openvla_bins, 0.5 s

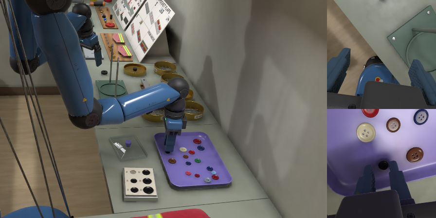R 19 126 1472, -12 86 49, 12 51 -86, 26. L -318 -215 1804, 2 74 67, 84 36 -41, 94. Base. Camera 870, 12 -86 -50

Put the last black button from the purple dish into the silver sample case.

128 130 130 128 128 128 70 128 128 128 128 128 128 255 128 128 128
